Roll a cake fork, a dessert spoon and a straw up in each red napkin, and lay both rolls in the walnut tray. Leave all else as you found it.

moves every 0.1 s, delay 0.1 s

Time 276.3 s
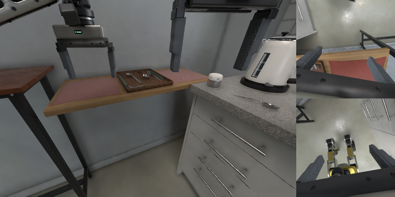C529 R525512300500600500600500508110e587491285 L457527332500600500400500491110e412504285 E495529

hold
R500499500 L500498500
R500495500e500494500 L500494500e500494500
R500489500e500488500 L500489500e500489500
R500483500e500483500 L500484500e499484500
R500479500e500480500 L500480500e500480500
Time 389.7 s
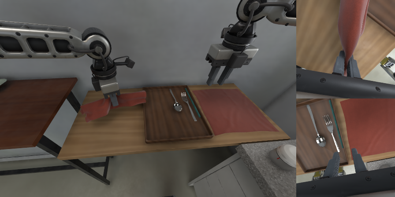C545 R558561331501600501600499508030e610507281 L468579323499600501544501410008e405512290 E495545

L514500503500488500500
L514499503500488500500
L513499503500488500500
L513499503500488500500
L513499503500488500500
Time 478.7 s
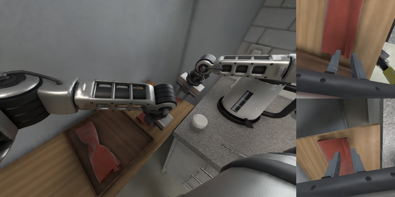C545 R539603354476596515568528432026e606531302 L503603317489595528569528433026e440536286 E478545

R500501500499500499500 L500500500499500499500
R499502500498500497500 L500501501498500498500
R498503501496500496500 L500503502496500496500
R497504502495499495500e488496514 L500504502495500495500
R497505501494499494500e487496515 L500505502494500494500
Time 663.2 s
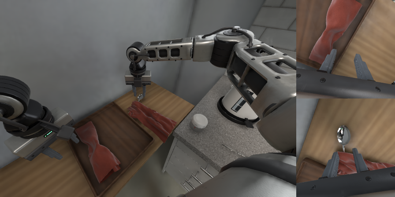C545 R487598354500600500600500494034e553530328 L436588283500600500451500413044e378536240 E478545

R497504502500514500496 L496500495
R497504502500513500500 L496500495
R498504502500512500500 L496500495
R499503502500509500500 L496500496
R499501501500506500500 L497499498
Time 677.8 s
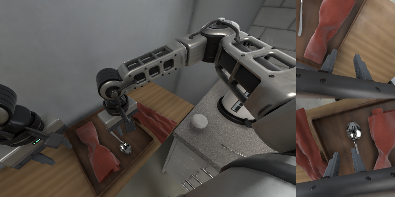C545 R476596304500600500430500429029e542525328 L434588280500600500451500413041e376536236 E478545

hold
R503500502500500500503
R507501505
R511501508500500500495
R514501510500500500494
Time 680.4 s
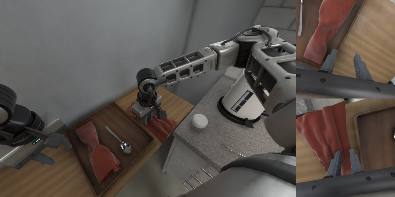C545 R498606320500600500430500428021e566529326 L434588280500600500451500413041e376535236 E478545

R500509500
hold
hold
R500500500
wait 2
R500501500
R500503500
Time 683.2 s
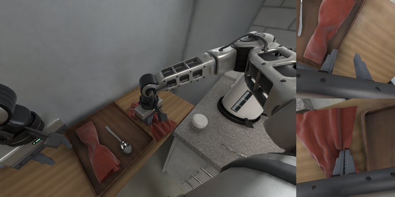C545 R499610321499600500430500429001e567531326 L434588280500600500451500413041e376535236 E478545

hold
R502503501
hold
hold
R501498501
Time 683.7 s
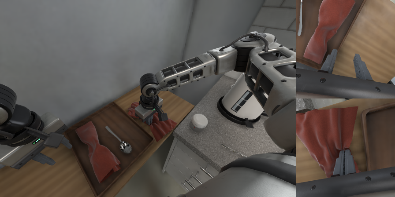C545 R499610322499600500430500429001e568531326 L434588280500600500451500413041e376535236 E478545

R502495501
R502489502
R502484504500499499500
R503481505
R504481507
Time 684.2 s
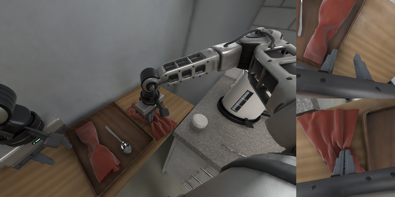C545 R501604323501600500430500428001e570528326 L434588280500600500451500413041e376535236 E478545

R507482510
R509482514
R511484516
R511486516
R511490517
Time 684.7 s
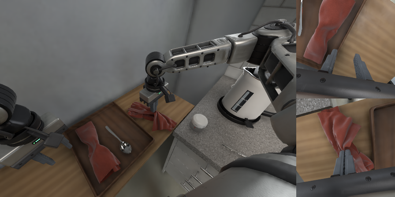C545 R506595330501600500430500428001e576524323 L433588280500600500451500413041e376535236 E478545

R510492518
R509494518
R509495516
R507496512
R505497509
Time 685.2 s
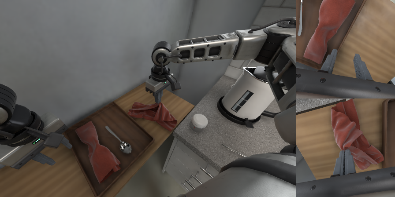C545 R510591339501600500430500428001e579524322 L433588280500600500451500413041e376535236 E478545

hold
hold
hold
hold
hold
hold
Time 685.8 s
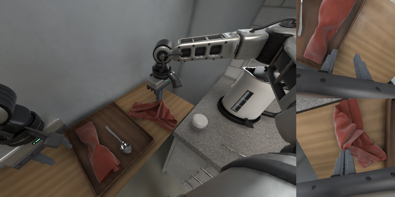C545 R511591340501600500430500428001e579524322 L433588280500600500451500413041e376535236 E478545

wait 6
R502501503
R504501507
R506500511
R508499514500501500500
R510500518500501501500
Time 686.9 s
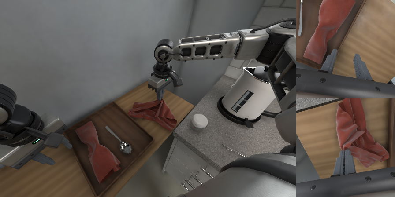C545 R513591344501600500430500428001e580524321 L434588280500600500451500413041e376535236 E478545

R511502521
R512503522e502499499
R511504520
R511507519
R512511519
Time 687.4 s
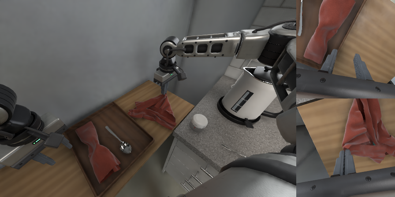C545 R519593355500600500430500429001e582525321 L434588280500600500451500413041e376535236 E478545

R511513519
R509515517
R508516516
R508516516
R507515514
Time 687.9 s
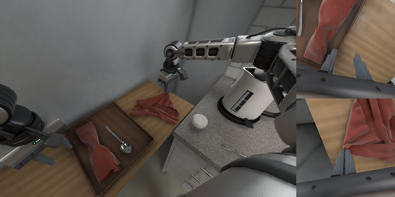C545 R524601364500600500430500429001e580529322 L434588280500600500451500413041e376535236 E478545

R506514510
R505511508
R504508506
hold
R500501501
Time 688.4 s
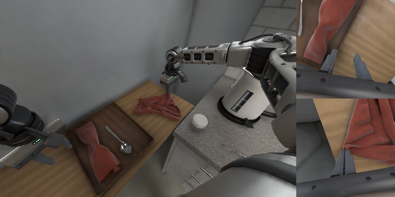C545 R527607369500600500430500429001e579532322 L433588280500600500451500413041e376535236 E478545

hold
R500500500
hold
R500499500
R499496499
R499493498
R498488498
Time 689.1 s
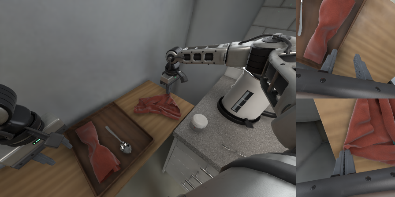C545 R527606369500600500430500429001e579531322 L434588280500600500451500413041e376535236 E478545

R496484498
R495482496
R495481494
R495481493
R495481492
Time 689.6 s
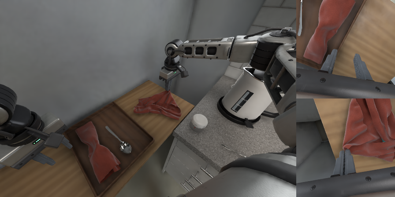C545 R525596367500600500430500429001e580527322 L434588280500600500451500413041e376535236 E478545

R494482492
R492484492
R492485492e498491500
R491485491e496490501
R490484490
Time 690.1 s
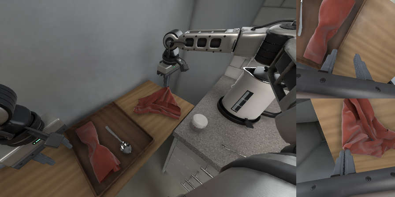C545 R521587362500600500430500429001e580522321 L433588280500600500451500413041e376535236 E478545

R488485488
R488487488
R489487489
R490488488
R489489487
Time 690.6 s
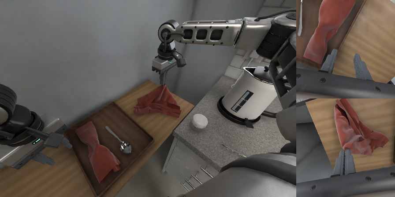C545 R515579356500600500430500429001e578519322 L434588280500600500451500413041e376535236 E478545

R487490487
R487492487
R487492486
R486492485
R486491485
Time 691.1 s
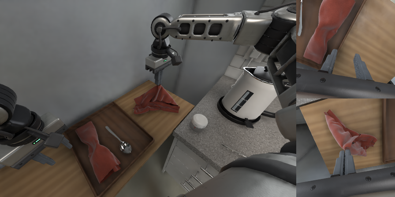C545 R508574348500600500430500429001e575517322 L433588280500600500451500413041e376535236 E478545

R486491486
R487492487
R489494488
R492496490
R494498493
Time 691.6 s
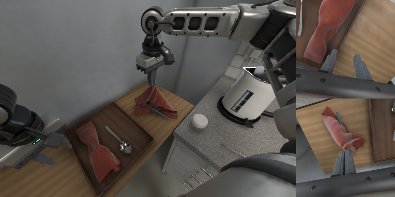C545 R501570341500600500430500429001e571515323 L434588280500600500451500413041e376535236 E478545

R497499497
R499499499
hold
hold
hold
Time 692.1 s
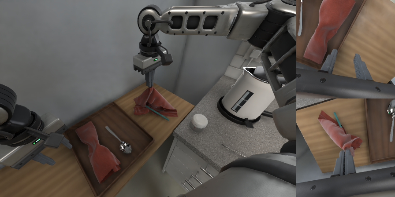C545 R500570340500600500430500429001e570514323 L433588280500600500451500413041e376535236 E478545

hold
hold
hold
hold
hold
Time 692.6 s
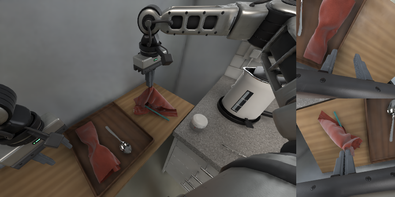C545 R500570340500600500430500429001e570514323 L433588280500600500451500413041e376535236 E478545

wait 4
R500499501
R500498502
R500496502
R500495502500499500500
R499493503
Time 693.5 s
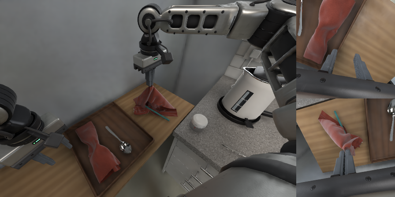C545 R500569341500600500430500429001e570514323 L433588280500600500451500413041e376535236 E478545

R499492503
R499492503e497493499
R499492503
R499493503
R499493504
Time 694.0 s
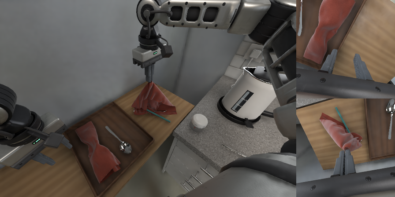C545 R500564342500600500430500428001e569511323 L434588280500600500451500413041e376535236 E478545

R500494503
R500494502
R500495501501500499500
R500496501
R500498500500500500500
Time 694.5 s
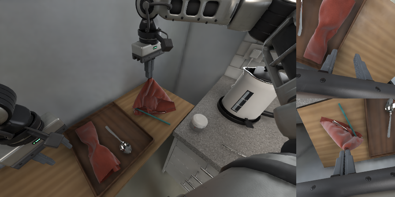C545 R499561343501600501430501428001e568510323 L433588280500600500451500413041e376535236 E478545

R500499500
hold
hold
hold
hold
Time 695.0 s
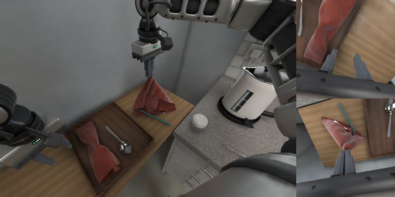C545 R499561343500600500430500428001e569510323 L434588280500600500451500413041e376535236 E478545

hold
hold
hold
hold
hold
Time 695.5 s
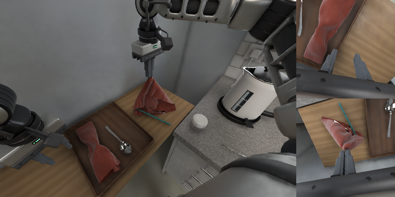C545 R499561343500600500430500428001e569510323 L433588280500600500451500413041e376535236 E478545

hold
hold
hold
hold
hold
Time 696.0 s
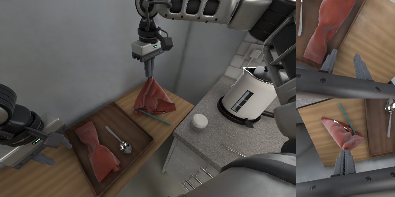C545 R499561343500600500430500428001e569510323 L433588280500600500451500413041e376535236 E478545

hold
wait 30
R499499500
R499497501
R499495502
R498494502
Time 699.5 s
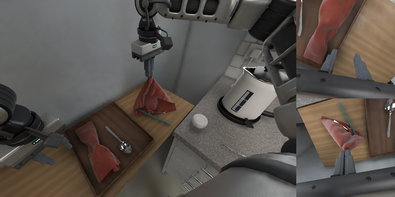C545 R499560344500600500430500428001e568510323 L434588280500600500451500413041e376535236 E478545

R497493501
R497492502
R498492503
R498492503
R498491502
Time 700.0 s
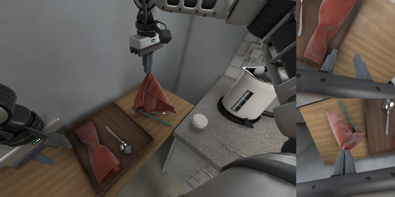C545 R498556345500600500430500428001e566508323 L433588280500600500451500413041e376535236 E478545

R498491501
R498491502
R498491502
R499492502
R499492502
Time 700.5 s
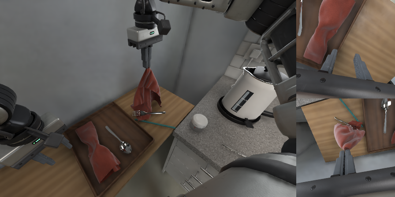C545 R497551346500600500430500428001e564506323 L434588280500600500451500413041e376535236 E478545

R498492503
R498493503
R498493503
R498493503
R498495503
